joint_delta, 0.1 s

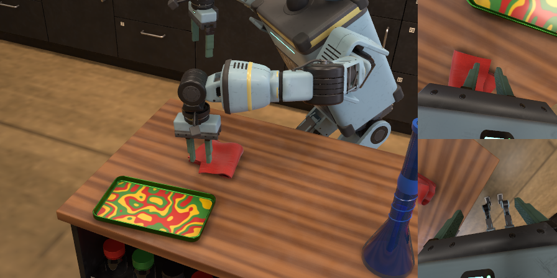R joints 151 7 -87 80 -62 101 -103, 459 20 205, 0 0 -100, 0 -100 0, 110. L joints -32 137 61 77 -70 90 84, 584 354 51, -7 5 -100, 82 -56 -9, 33. Torso joints 343. Camera 965 1403 891, -29 -76 -57, -94 35 1

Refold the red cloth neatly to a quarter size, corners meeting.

L497497497506498493502500
